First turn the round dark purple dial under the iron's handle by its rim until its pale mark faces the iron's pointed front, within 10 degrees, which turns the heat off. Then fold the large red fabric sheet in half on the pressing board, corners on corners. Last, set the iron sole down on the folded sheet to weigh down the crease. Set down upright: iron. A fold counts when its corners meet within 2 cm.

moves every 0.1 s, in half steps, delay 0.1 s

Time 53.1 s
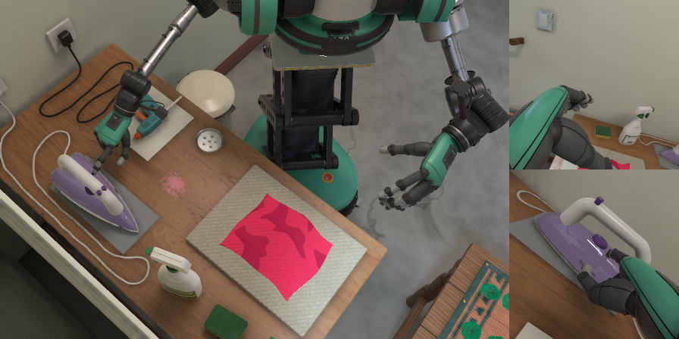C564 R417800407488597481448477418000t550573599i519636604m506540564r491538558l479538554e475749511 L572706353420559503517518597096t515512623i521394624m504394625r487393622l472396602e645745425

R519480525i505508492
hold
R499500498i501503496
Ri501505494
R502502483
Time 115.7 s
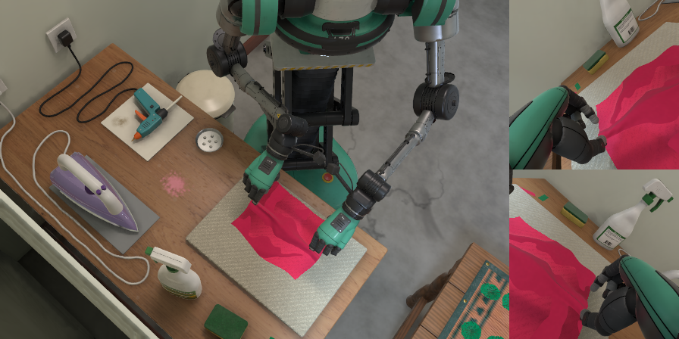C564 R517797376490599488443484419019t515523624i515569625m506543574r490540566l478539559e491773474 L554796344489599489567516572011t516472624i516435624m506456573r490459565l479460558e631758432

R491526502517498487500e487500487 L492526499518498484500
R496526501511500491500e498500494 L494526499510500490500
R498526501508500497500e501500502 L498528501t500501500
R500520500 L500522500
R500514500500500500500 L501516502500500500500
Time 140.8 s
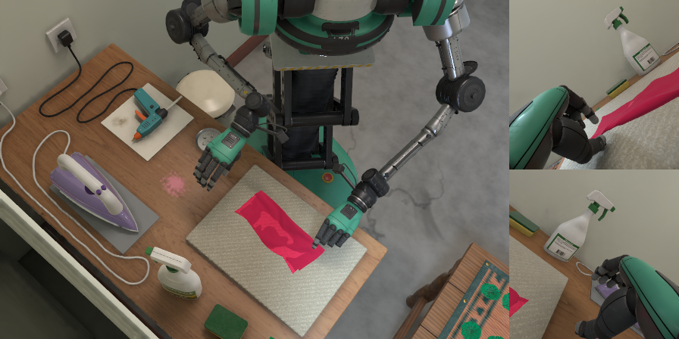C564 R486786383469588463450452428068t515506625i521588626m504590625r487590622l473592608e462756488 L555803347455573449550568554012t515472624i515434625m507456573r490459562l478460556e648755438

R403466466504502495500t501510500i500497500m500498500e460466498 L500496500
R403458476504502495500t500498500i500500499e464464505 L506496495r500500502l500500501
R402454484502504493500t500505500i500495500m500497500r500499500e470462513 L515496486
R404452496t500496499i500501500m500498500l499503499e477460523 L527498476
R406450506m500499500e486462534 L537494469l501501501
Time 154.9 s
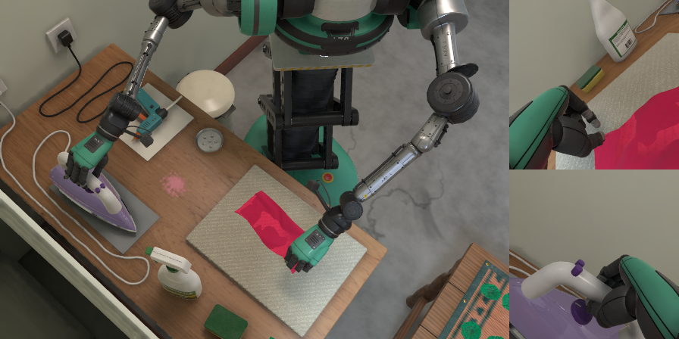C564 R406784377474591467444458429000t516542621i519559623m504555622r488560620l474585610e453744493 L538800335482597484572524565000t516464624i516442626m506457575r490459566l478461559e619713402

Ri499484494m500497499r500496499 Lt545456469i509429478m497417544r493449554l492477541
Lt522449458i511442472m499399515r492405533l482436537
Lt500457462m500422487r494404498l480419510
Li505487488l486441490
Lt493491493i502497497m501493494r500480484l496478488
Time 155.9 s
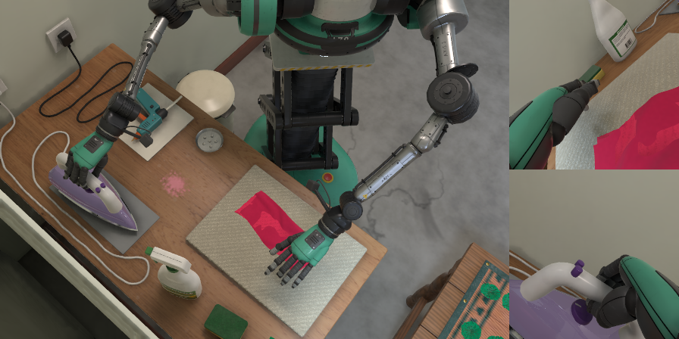C564 R406784377474591467444458429000t515542621i520558623m504555622r488559620l473584611e453744493 L538800335482597484572524565000t552408588i528373612m505425622r489410621l464406602e619713402

Lt489504500i499509505r500511459l508520459
Ri500484494m501498500r500496499 Lt495503500m500499493r501500484l503501481
Lt500503500m500500498r500499494l501499495
Re512514499 Lt501503502i500501500r500500497l500500497
Re534540492 Lt501502501
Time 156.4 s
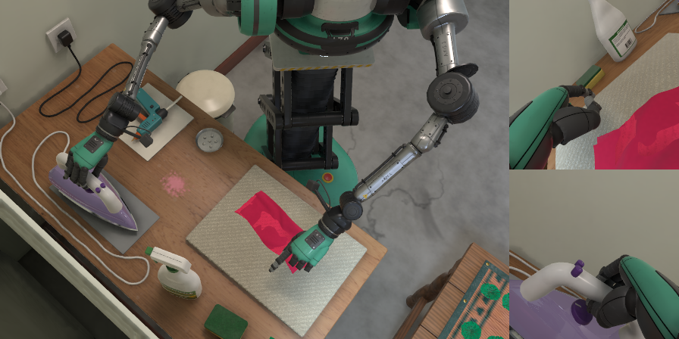C564 R406784377474591467444458429000t515542621i520558623m505554623r488559620l473584610e453744493 L538800335482597484572524565000t532420593i528390621m505459565r490463560l478463556e619713402

Re553560484
Rt503526487r500495498e560566477 Lt499501500
Re564566468
R506490501e568562460
Re570556454
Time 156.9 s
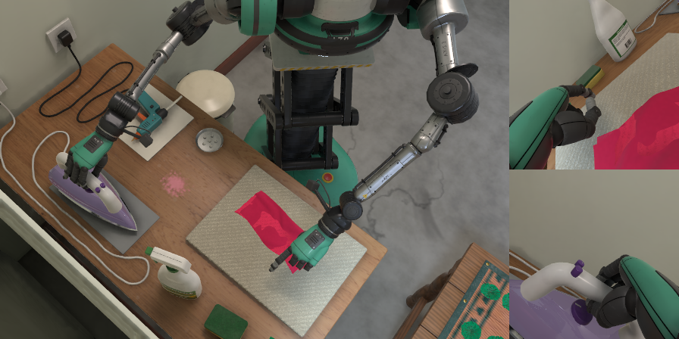C564 R406784377474591467444458429000t515542621i520558623m505554623r487558620l473585610e465758489 L538800335482597484572524565000t533422595i529390621m505460564r490462559l478463554e619713402

Re570550446
R504486502e563540444 L502500503
R504464502e534522462 L509500505503504498500
R504436502 L518500507504508495500
R502406503 L522498506504510495500
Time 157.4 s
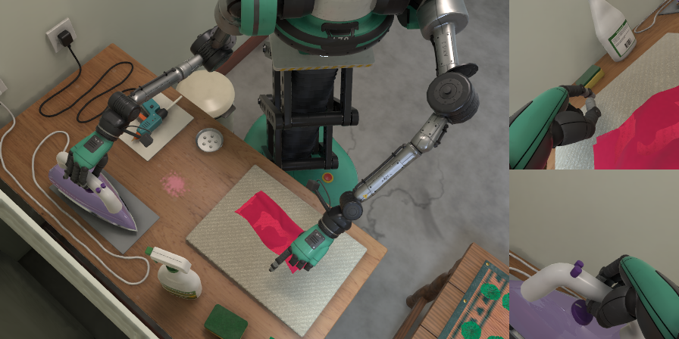C564 R406783377474591467444458429000t515541621i520558623m505554623r487558620l473585610e481769476 L538801335482597484572524565000t533422595i529390621m505460564r490462559l478463554e618711402

R502380503 L525498506504510495500
R504366502 L524498505504510495500
R507368502 L524500505504510495500
R516378501 L522500506504510495500e490482500
R532388498 L525500506505510494500e503492500
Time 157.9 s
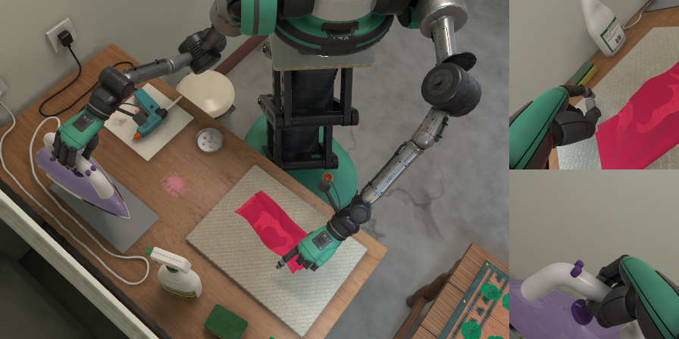C564 R406756377474591467444458429000t515541621i520558623m505554623r487558620l472585610e471766472 L544801336486598489579518558000t533422595i529390621m505460564r490462559l478463554e613703401

R565414496 L526500508505512494500e507496500
R594446491500502500500 L526502508505512494500e507500500
R613478486 L525502506504510495500e508498501
R617496481500502500500 L524500505504510495500e506498501
R616510477500502500500t504527486i500482492m500498499 L524500505504510495500e506498501
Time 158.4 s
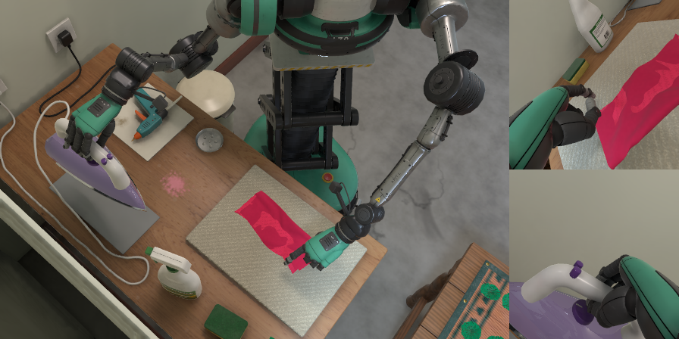C564 R423739375473591467443458430000t514542621i520558623m505554623r487557620l472585610e467765467 L550802337491599494585511551000t533422595i529390621m505460564r490462559l478463554e615702401

R612516472500502500500 L524500505505510494500e507498502
R611518468500502500500 L523502507505510494500e506500501
R612516465500502500500 L523500507502510493500e506500498
R612514469 L525500506502510493500e507500500
R614514478503502500500 L522500506504510495500
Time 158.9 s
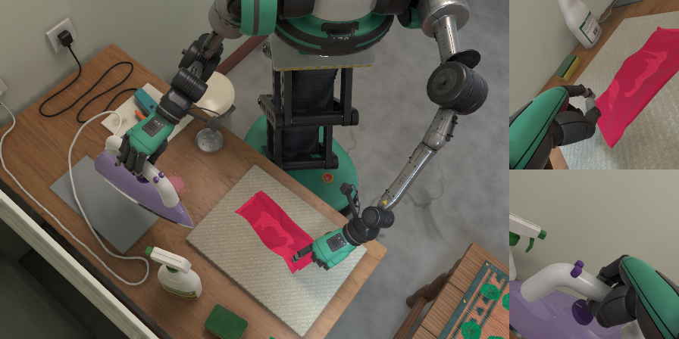C564 R451745367472590467441457431000t515542621i520557622m505553623r487557620l472585610e473768464 L556802338496600498590505543000t533422595i529390621m505460564r490462559l478463554e617702401

R617512488
R618512496500502500500 L505500504
R616510504t503527487i500483494r501496498e556518477
R617508511500502500500
R617508518
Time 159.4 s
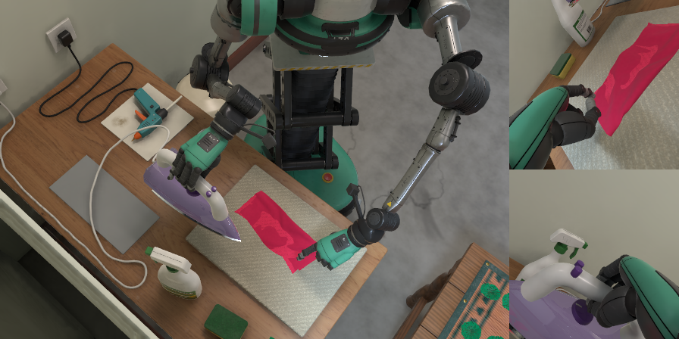C564 R480751363472590468440457432000t515542621i520557622m505553623r488557620l472586610e482771457 L559803339498600499592502539000t533422595i529390621m505460564r490462559l478463554e617702401

R614512521500502500500
R608518516t504527486i501481492m499500500e537506479
R603526509e533502477
R596534504503500500500i499483493e538504484
R591544503i494491497m501496498e544504494
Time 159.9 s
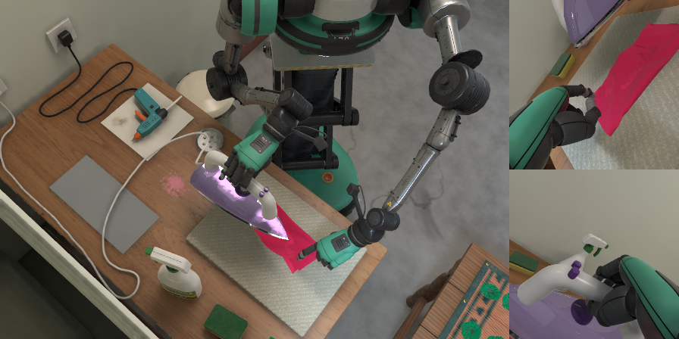C564 R508756366471590468439457434000t515542622i527554623m504553623r488558620l472586610e493773452 L559803339498600499592502539000t533422595i529390621m505460564r490462559l478463554e617702401

R578548500i493493497m501495497e537504499 L501498502
R560546497i496489495e528504501
R535524496i497484493m500497498
R513504500
hold
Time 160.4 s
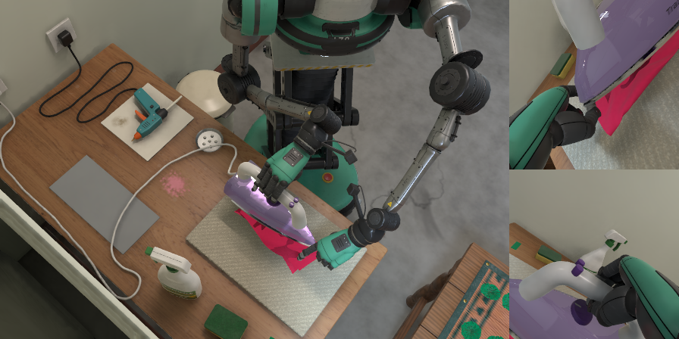C564 R525769365471591469439457433000t515543621i522557623m505552622r488556619l472586610e501774452 L559803339498600499592502539000t533422595i529390621m505460564r490462559l478463554e617702401

hold
hold
hold
Rt505525488i500483493
L501496504
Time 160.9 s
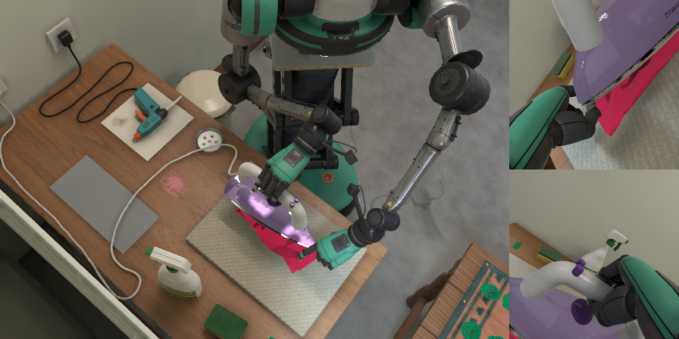C564 R525769365471591469439458433000t514543621i520557623m505552621r488556619l472586610e501774452 L559803339498600499592502539000t533422595i529390621m505460564r490462559l478463554e617702401

hold
Ri497486494m500497498 Lt500499499
hold
hold
hold
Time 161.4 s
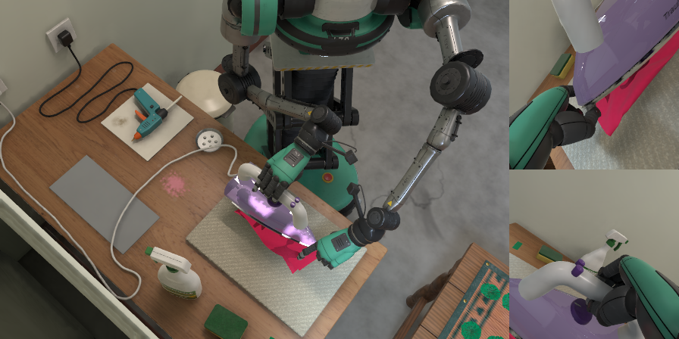C564 R525769365471591469439458433000t515543621i521556623m504551621r488556619l472587610e501774452 L559802339498600499592502539000t533422595i529390621m505460564r490462559l478463554e618702401

Ri499484493
Lt496514515
hold
Lt496514514
Lt496516512
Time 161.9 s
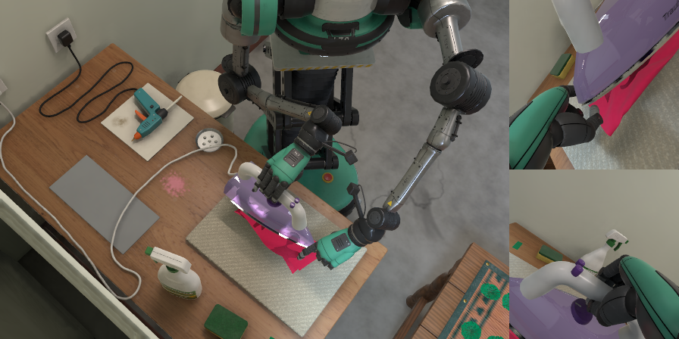C564 R525769365471591469439458433000t515543622i521556623m504551621r488556619l472587610e501774452 L559802339498600499592502539000t529433607i529390621m505460564r490462559l478463554e618702401

Lt495517511
Lt495518510
Lt497519508
Lt498520507
Lt499521506
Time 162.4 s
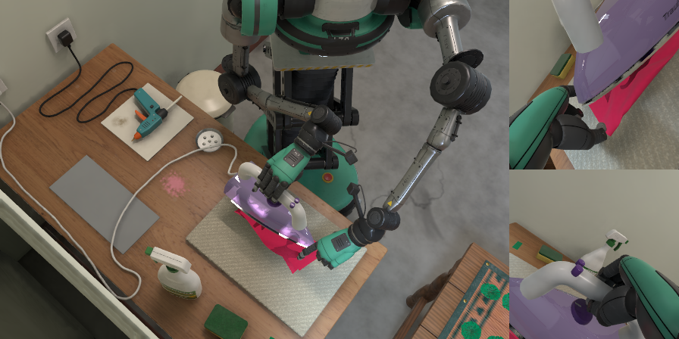C564 R525769365471591469439458433000t515543621i521556623m504551621r488556619l472587610e501774452 L559802339498600499592502539018t524458622i529390621m505460564r490462559l478463554e618702401

Lt498521504
Rm500496498r500498499 Lt498522502
Lt497522500
Lt497522499
Lt497522497
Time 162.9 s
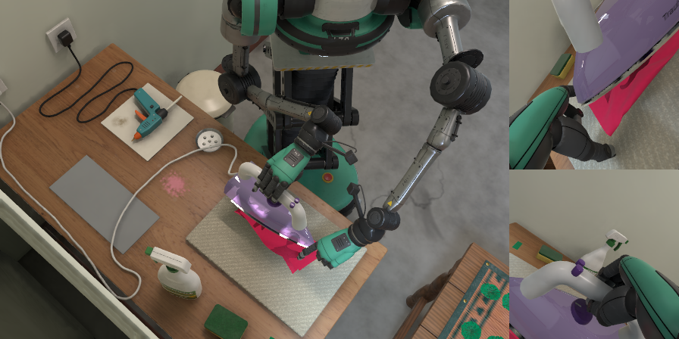C564 R525769365471591469439458433000t515543622i521556623m504551621r488556619l472587610e501774452 L559802339498600499592502539047t521487627i529390621m505460564r490462559l478463554e618702401

Lt498521495
Lt498520494
Lt498519492
Lt499513495
R501496504 L498502501502500496500t499509496
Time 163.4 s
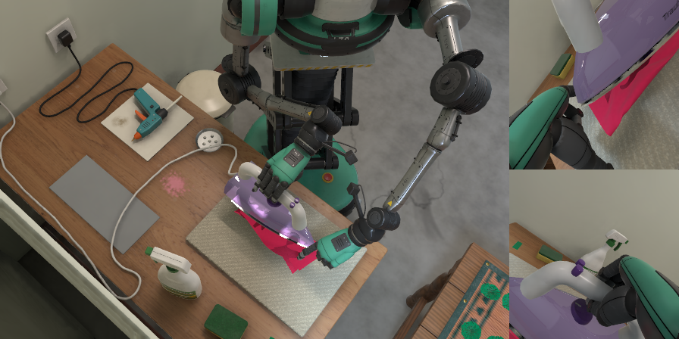C564 R525769365471591469439458433000t515543622i521556623m504551621r488556619l472587610e501774452 L559802339498600499592502539082t517522619i529390621m505460564r490462559l478463554e618702401

R499504506 L497510500506502488500t499505497
R498510507 L494514499508502484500t499507496e473520501
R496512505 L497516500504500489500e488524501
R499508506 L501512502e498514501
Rt504524488m501496497 L502506503e503508500
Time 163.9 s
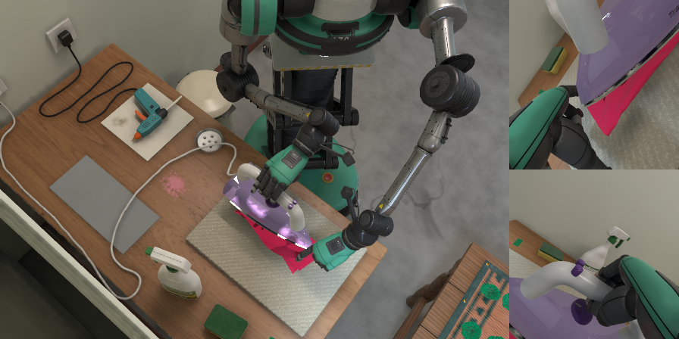C564 R524772365471591469439458433000t515543622i521556623m504551621r488556619l472587610e500774454 L558805339506600503592493539088t516528616i529390621m505460564r490462559l478463554e613705401

hold
hold
R500492503
hold
hold
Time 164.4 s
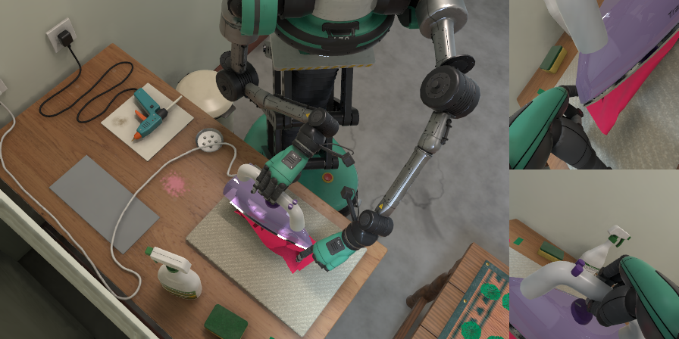C564 R524773365471591469439458433000t515543621i521556623m505551620r488556619l472587610e499774455 L559806339506600503592493539088t516528616i529390621m505460564r490462559l478463554e614706401

hold
hold
L497500500
L494500499
L490500497
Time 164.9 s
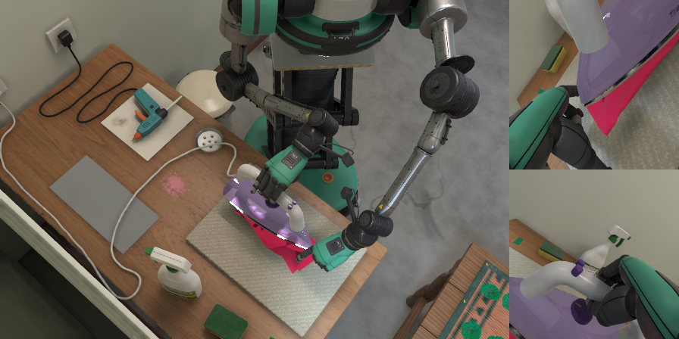C564 R524773365471591469439458433000t515543621i521556623m505551620r488555619l472587610e499774455 L558806339506600503592493539088t516528616i529390621m505460564r490462559l478463554e614706401

L489498496e496512501
L486500495e494516502
L489500496e494512502
Le496506501
L498498501
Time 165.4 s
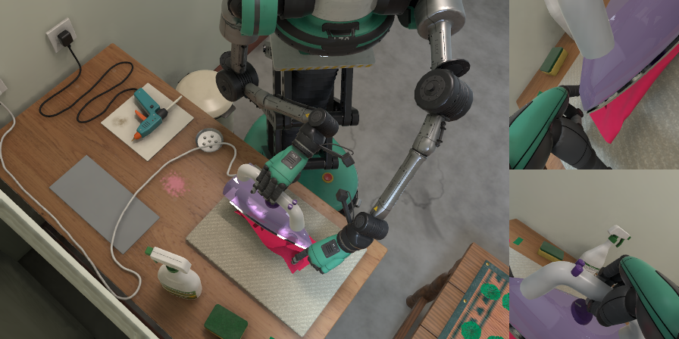C564 R524773365471591469439458433000t515543621i521556623m505551620r488555619l472587610e499774455 L555806337506600503592493539088t516528616i529390621m505460564r490462559l478463554e612709402

hold
hold
L502492503
L505486506
Rm500495497r500499500 L515488509e524488499
L523496510e534496502
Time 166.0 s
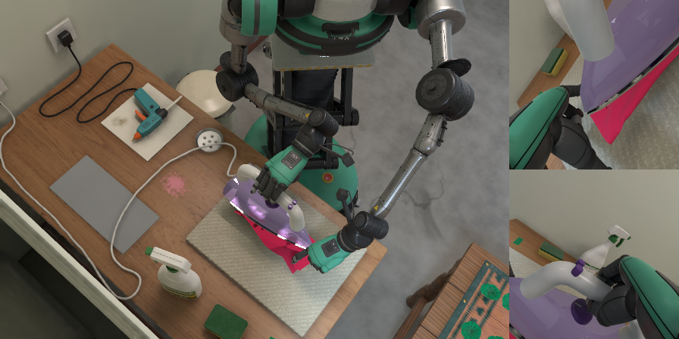C564 R524773365471591469439458433000t515543621i521556623m505551620r488555619l472587610e499774455 L556805338506600503592493539088t516528616i529390621m505460564r490462559l478463554e612708402

L520504510e528506501
L509506505e511506501
Le500504500
L498498501
hold
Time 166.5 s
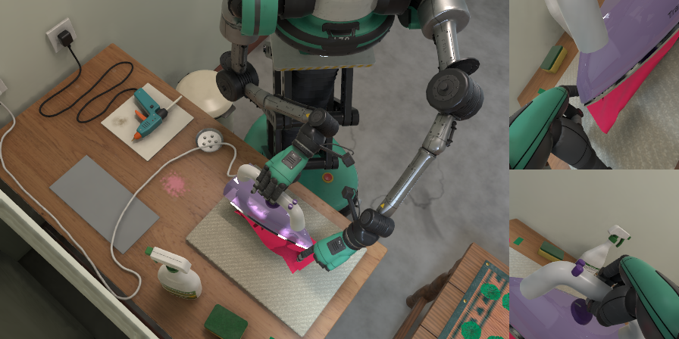C564 R524773365471591469439458433000t515543621i521556623m505550620r488556620l472587610e499774455 L559806339506600503592493539088t516528616i529390621m505460564r490462559l478463554e617708402

hold
hold
L501500502
hold
hold
hold
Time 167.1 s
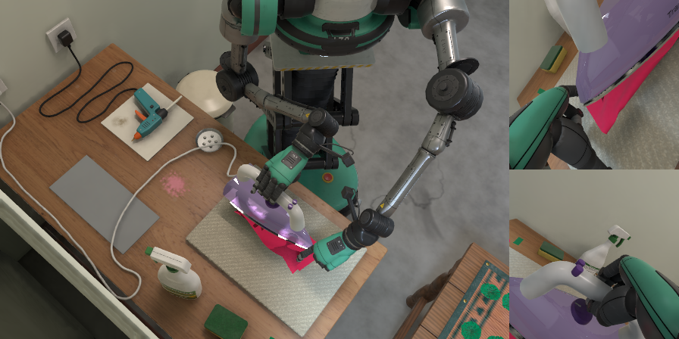C564 R524773365471591469439458433000t515543621i521556623m505550620r488556620l472587610e499774455 L559806339506600503592493539088t516528616i529390621m505460564r490462559l478463554e617708402

Le506506501
L500500503
L501500502
hold
hold
hold
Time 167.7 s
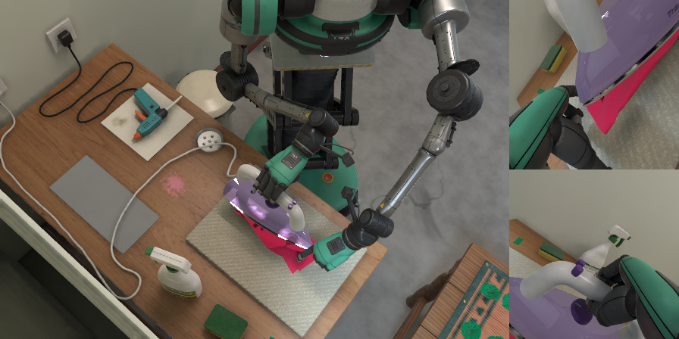C564 R524773365471591469439458433000t515543621i521556623m505550620r488556620l472587610e499774455 L559806339506600503592493539088t516528616i529390621m505460564r490462559l478463554e618709402

hold
L501500502
Rt504524489m500495496r500497499
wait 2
Le506508501
L500500503
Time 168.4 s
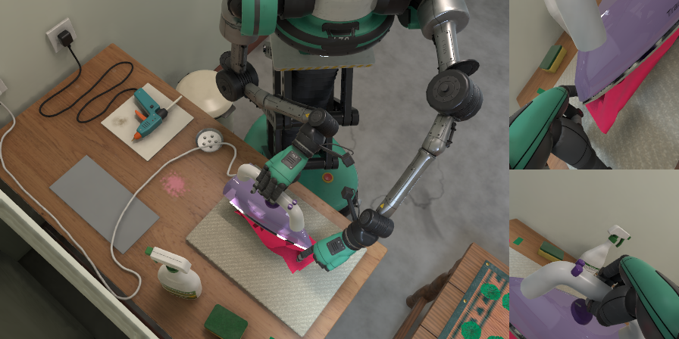C564 R524773365471591469439458433000t515542622i521556623m505550620r488555619l472586610e499774455 L559806339506600503592493539088t516528616i529390621m505460564r490462559l478463554e618710402

hold
hold
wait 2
L500500500e503508500
Le503508500
L501500502
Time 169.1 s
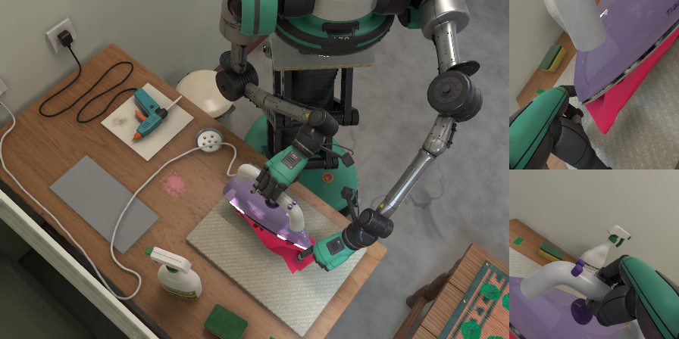C564 R524773365471591469439458433000t515542622i521556623m505550620r488555619l472586610e499774455 L559807339506600503592493539088t516528616i529390621m505460564r490462559l478463554e619711402

hold
hold
hold
L501500502
hold
hold
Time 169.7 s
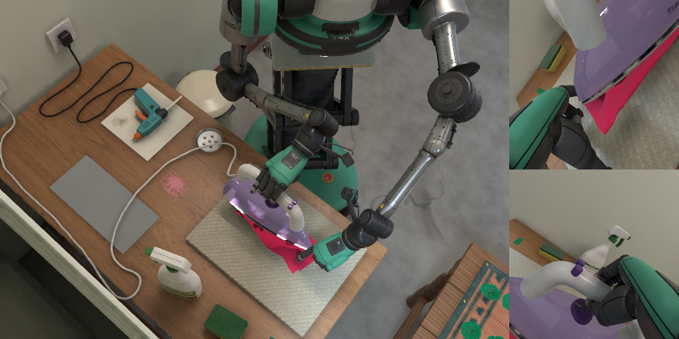C564 R524773365471591469439458433000t515542622i521556623m505550620r488555619l472586610e499774455 L559807339506600503592493539089t516528616i529390621m505460564r490462559l478463554e619712402

hold
L498498501e504508502
L494498499e501512502
L490500497e494514502
L488500497e488512501
L486498495e488512501
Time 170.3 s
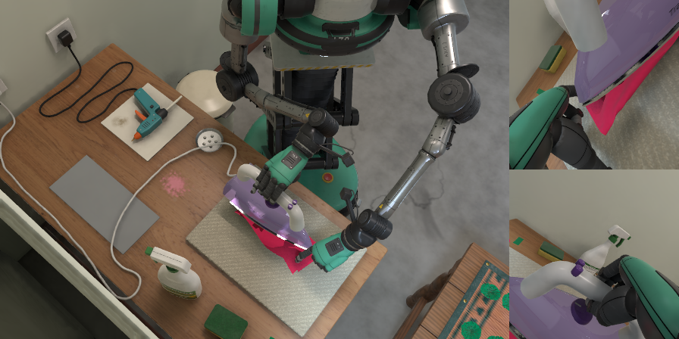C564 R524773365471591469439458433000t515542622i521556623m505550620r488555619l472586610e499774455 L558807339506600503592493539088t516528616i529390621m505460564r490462559l478463554e619714403

L486500495e486512501
L490500497e490508500
Le496502501
hold
hold
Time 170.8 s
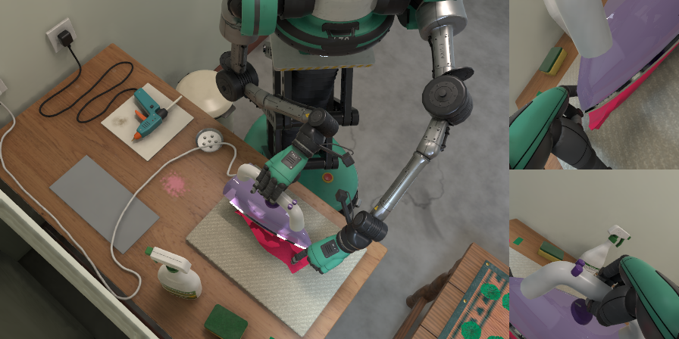C564 R524773366471591469439458433000t515542622i521556623m505550620r488555619l472586610e499774455 L555807338506600503592494539088t516528616i529391621m505460564r490462559l478463554e617716403

R504502502501500502500
R506512501501500504500 L500502503
R506516501
R502516503501500502500
R501512504
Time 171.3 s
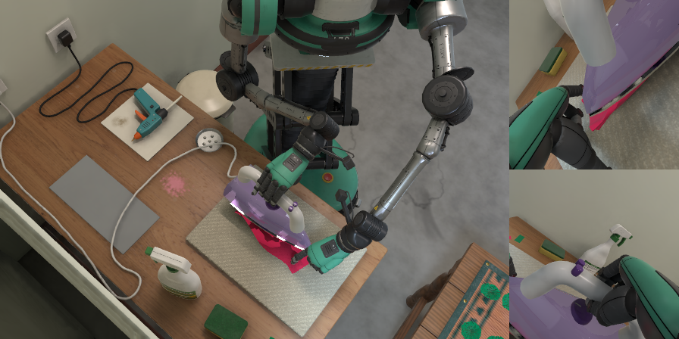C564 R525776365470590469440457433000t515542622i521556623m505550620r488555619l472586610e499774455 L555807338506600503592494539088t516528616i529391621m505460564r490462559l478463554e617716403

R500510503
R501506502
R501506502 L501500502
hold
hold
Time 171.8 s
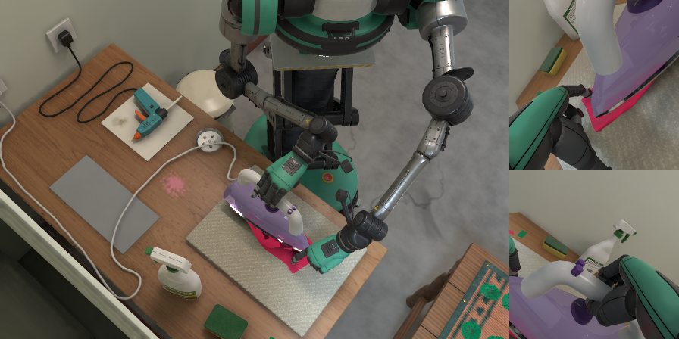C564 R525781365469590470440457432000t515542622i521556623m505550620r488555619l472586610e499774457 L555807338505600503592494539088t516528616i528391621m505460564r490462559l478463554e617716403

hold
hold
R501498502
R501504502
hold
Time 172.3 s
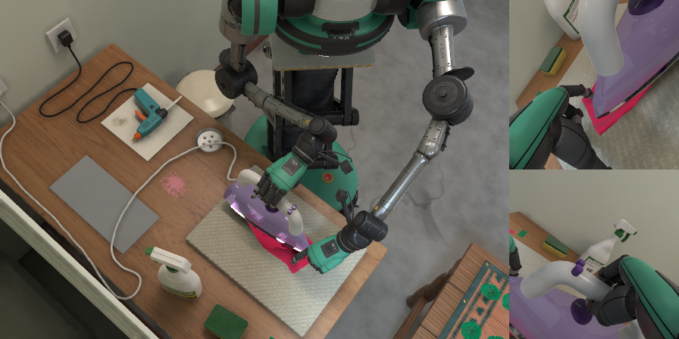C564 R525781365470590470440457432000t515542622i521556623m505550620r488555619l472586610e498774457 L555807338506600503592494539088t516528616i529391621m505460564r490462559l478463554e617716403

hold
hold
hold
R502494503
R502498503
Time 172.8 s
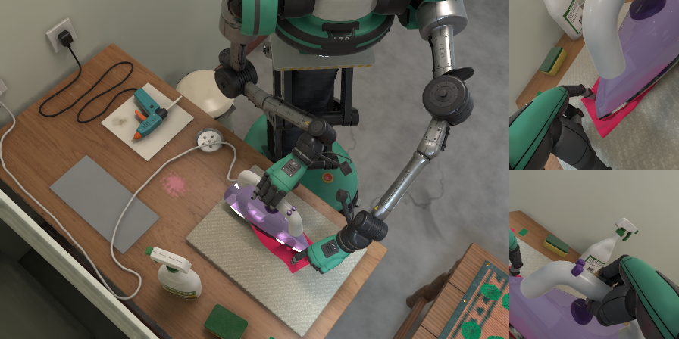C564 R525783365470590470440457432000t515542622i521556623m505550620r488555619l472586610e498774457 L555807338506600503592494539088t516528616i529390621m505460564r490462559l478463554e617716403

hold
R501494502
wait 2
R501496502
R501498502
hold
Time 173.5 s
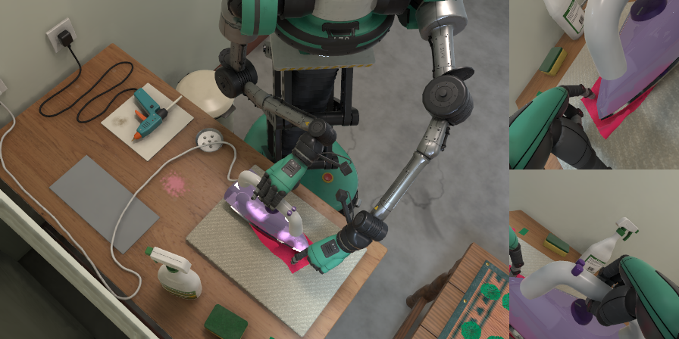C564 R525783365470590470440457432000t515543622i521556623m505550620r488555619l472586610e498774458 L555807338506600503592494539088t516528616i529390621m505460564r490462559l478463554e617716403

hold
hold
R501498502t502523489r500497499
R501500502
hold
hold
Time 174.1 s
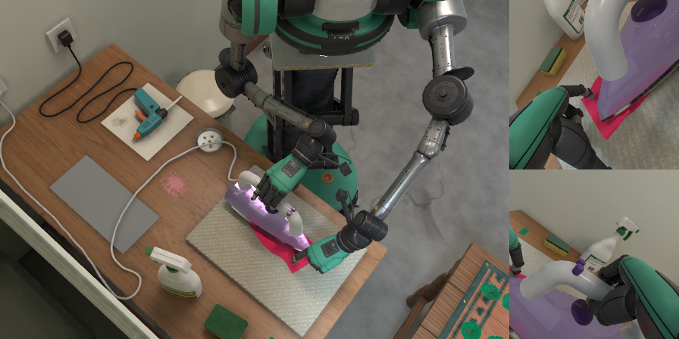C564 R525784365470590470440457433000t515543621i520556623m505550619r488554619l472586610e498774458 L555807338506600503592494539088t516528616i528390621m505460564r490462559l478463554e617716403

hold
L500496500e503504500
L500490500e507502500
L502480499e513494500
L508472494
L530468477
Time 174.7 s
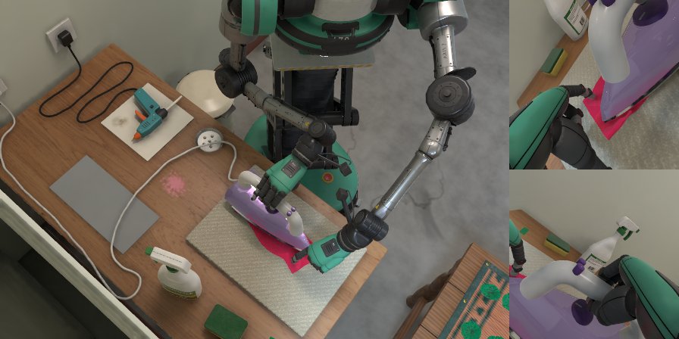C564 R525784365470590470440457432000t515544621i520556622m505550619r488554619l472586610e498774458 L555805338506600503592493539088t516528616i529390621m505460564r490462559l478463554e618716403

L541474471
L529486482
L509496495
hold
hold
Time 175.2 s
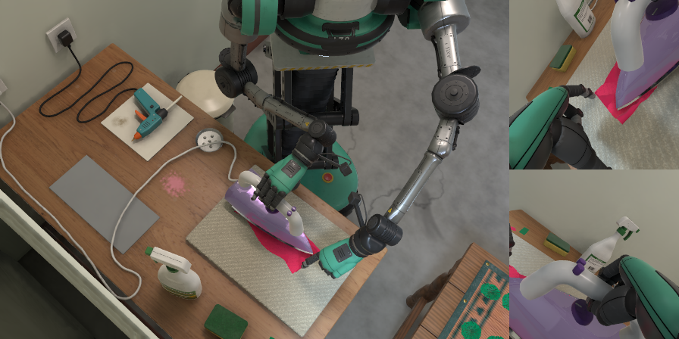C564 R525784365470590470440457433000t515544621i520556622m505550619r488554619l472586610e498774458 L561801333506600503592493539088t516528616i529390621m505460564r490462559l478463554e621715403

R501492502
hold
hold
hold
hold
R501496502 L532486486
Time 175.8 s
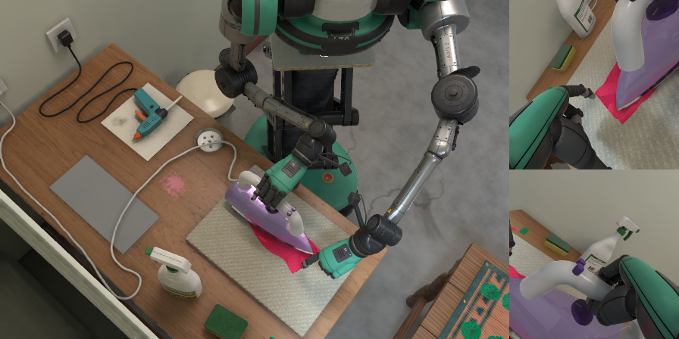C564 R525784365470590470440457432000t515544621i520556622m505550619r488554619l472586610e498774458 L561801333506600503592493539088t516528616i529390621m505460564r490462559l478463554e621715403

R501498502 L563474474498498501500
R502500503 L580470479493490510500
R502502503 L576474500489484521500
L575476513484480528500
L575478518482478529500
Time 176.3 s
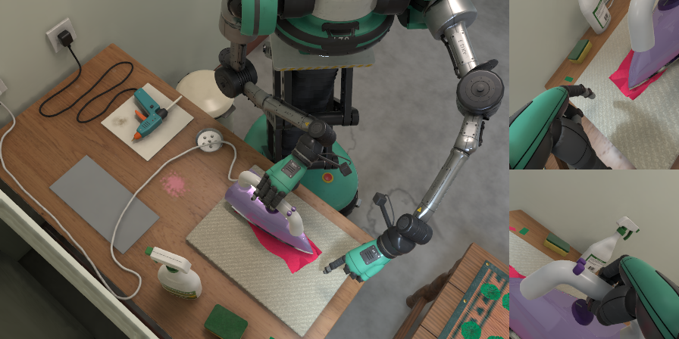C564 R525784365470590470440457433000t515544621i520556622m505550619r488554619l472586610e498774458 L576795330497600497589504546088t516528616i529390621m505460564r490462559l478463554e634712405

L573480520485478529500
L567482519485480527500
Rm500496498r500497499 L545488513491488517500
hold
hold
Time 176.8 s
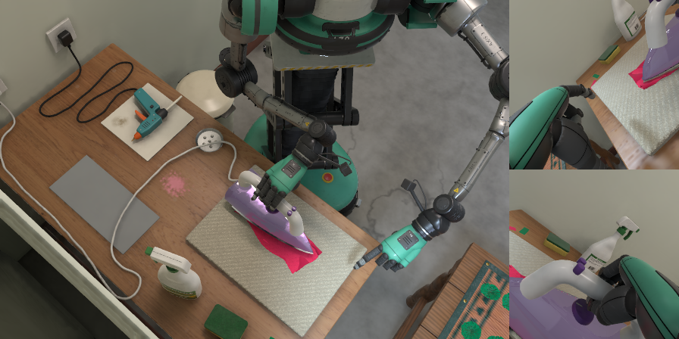C564 R525784365470590470440457433000t515544621i520556622m505550619r488554619l472586610e498774458 L590791333478596484578527556088t516528616i529390621m505460564r490462559l478463554e658715418

L499502498500500500500
L500500500
R501492502i500484493m499500502
hold
hold
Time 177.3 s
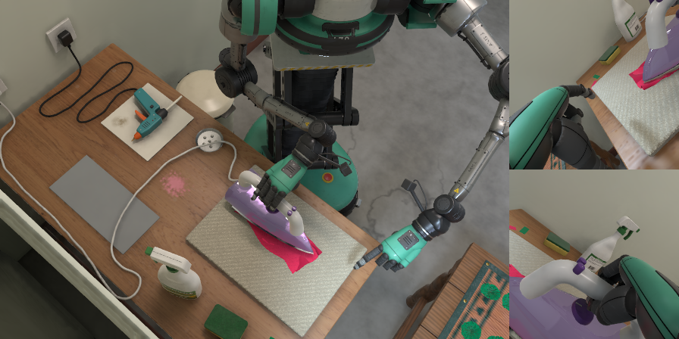C564 R525784366470591470440458432000t516544621i523555622m505550620r487553619l472586610e498774458 L590791333478596484578528556088t516528616i529390621m505460564r490462559l478463554e658715418

Rt500522489i496489496m500498499
R501492502500500500500
hold
Rt502522489i498484493r501496498
Ri499482492
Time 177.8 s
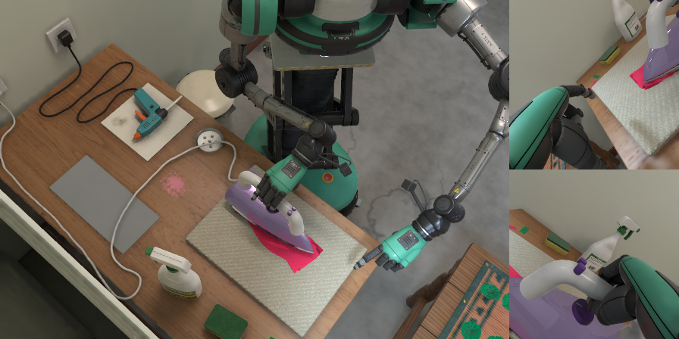C564 R525784365470591471440458432000t515545621i520556623m504550621r487553619l472586610e498774458 L590791333478596484578528556088t516528616i529390621m505460564r490462559l478463554e658715418

Rt502521490
R500500503t501510496i502491497m500499500r500499500l500501500
R501504502t501500500i502500500m500501500r499502501l500501500
R501504502t500499500i501501500r499503501
Rt500499500i500502500m500502500r499504501l500502499
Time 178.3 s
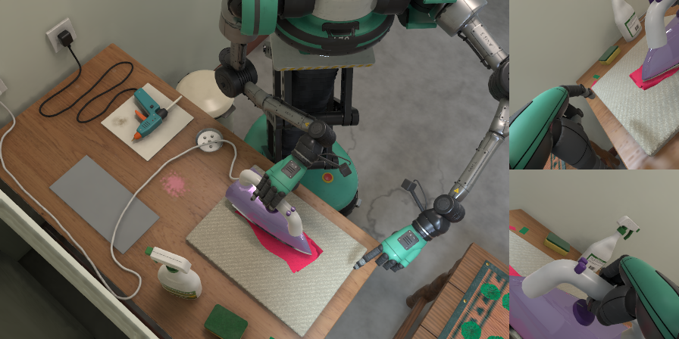C564 R525785365470590470440457433000t515543621i519557623m504550621r488553619l472587610e498774458 L590791333478596484578528556088t516528616i529390621m505460564r490462559l478463554e658715418

Rt500498500i501501500m500503500r500504500l500502499
Rt499497500i501502500m500504500r500504500l500504499
Rt500486502i501512502m500514503r500508501l500507498
Rt500479502i501522501m500516503r499514502l499511496
Rt500475502i501525501m500520503r500518502l499514494
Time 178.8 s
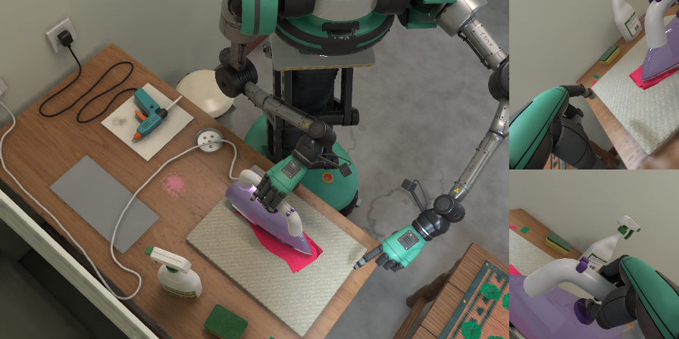C564 R525785365470591470440458432012t515536622i520565624m504560623r487560620l471591609e498774458 L590791333478596484578528556088t516528616i529390621m505460564r490462559l478463554e658715418

Rt500472502i501520500m500519502r500521502l501511494
Rt500471501i500509500m500517501r501518501l501508496
Rt500470501i500501501
Rt501469499m500506500
Rt501469499l500502499
